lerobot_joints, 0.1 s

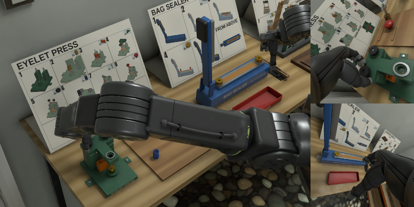R joints 118 6 -101 102 78 -81 98, 465 89 279, 0 0 -100, 100 0 0, 81, tips 13 -10 103, 18 89 104, 3 89 105, -11 90 102, -24 88 86. L joints 18 118 -69 93 2 24 96, 310 620 111, -1 0 -100, -100 2 1, 39, tips 13 -13 105, 20 -65 106, 6 -65 105, -9 -34 56, -18 -33 50. Torso joints 707. Base. Camera -425 475 939, 73 -5 -68, -5 -100 1
{"right_j1.pos": 117.8, "right_j2.pos": 6.0, "right_j3.pos": -100.7, "right_j4.pos": 102.4, "right_j5.pos": 78.5, "right_j6.pos": -80.7, "right_j7.pos": 98.2, "right_grip.pos": 100, "right_thumb_x.pos": 12.5, "right_thumb_y.pos": -10.3, "right_thumb_z.pos": 103.3, "right_index_x.pos": 17.8, "right_index_y.pos": 89.0, "right_index_z.pos": 104.3, "right_middle_x.pos": 3.3, "right_middle_y.pos": 89.5, "right_middle_z.pos": 105.3, "right_ring_x.pos": -10.6, "right_ring_y.pos": 89.9, "right_ring_z.pos": 102.2, "right_little_x.pos": -23.7, "right_little_y.pos": 87.8, "right_little_z.pos": 85.8, "left_j1.pos": 17.6, "left_j2.pos": 117.9, "left_j3.pos": -69.4, "left_j4.pos": 93.4, "left_j5.pos": 2.4, "left_j6.pos": 23.6, "left_j7.pos": 96.4, "left_grip.pos": 49, "left_thumb_x.pos": 12.8, "left_thumb_y.pos": -13.1, "left_thumb_z.pos": 104.5, "left_index_x.pos": 19.9, "left_index_y.pos": -65.1, "left_index_z.pos": 105.6, "left_middle_x.pos": 5.7, "left_middle_y.pos": -65.0, "left_middle_z.pos": 105.4, "left_ring_x.pos": -8.7, "left_ring_y.pos": -33.7, "left_ring_z.pos": 55.6, "left_little_x.pos": -18.3, "left_little_y.pos": -33.3, "left_little_z.pos": 49.7, "t1.pos": 706.8, "forward.pos": 0.0, "left.pos": 0.0, "turn_left.pos": 0.0}

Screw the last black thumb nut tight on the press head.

{"right_j1.pos": 117.8, "right_j2.pos": 6.0, "right_j3.pos": -100.7, "right_j4.pos": 102.3, "right_j5.pos": 78.4, "right_j6.pos": -80.7, "right_j7.pos": 98.2, "right_grip.pos": 100, "right_thumb_x.pos": 12.5, "right_thumb_y.pos": -10.3, "right_thumb_z.pos": 103.3, "right_index_x.pos": 17.8, "right_index_y.pos": 89.0, "right_index_z.pos": 104.3, "right_middle_x.pos": 3.3, "right_middle_y.pos": 89.5, "right_middle_z.pos": 105.3, "right_ring_x.pos": -10.6, "right_ring_y.pos": 89.9, "right_ring_z.pos": 102.2, "right_little_x.pos": -23.7, "right_little_y.pos": 87.8, "right_little_z.pos": 85.8, "left_j1.pos": 8.3, "left_j2.pos": 123.6, "left_j3.pos": -64.7, "left_j4.pos": 105.7, "left_j5.pos": 14.7, "left_j6.pos": -1.9, "left_j7.pos": 112.5, "left_grip.pos": 49, "left_thumb_x.pos": 12.8, "left_thumb_y.pos": -12.6, "left_thumb_z.pos": 104.5, "left_index_x.pos": 19.9, "left_index_y.pos": -64.9, "left_index_z.pos": 105.6, "left_middle_x.pos": 5.7, "left_middle_y.pos": -64.9, "left_middle_z.pos": 105.4, "left_ring_x.pos": -8.7, "left_ring_y.pos": -33.6, "left_ring_z.pos": 55.6, "left_little_x.pos": -17.8, "left_little_y.pos": -33.3, "left_little_z.pos": 49.5, "t1.pos": 706.8, "forward.pos": 0.1, "left.pos": 0.0, "turn_left.pos": 0.0}
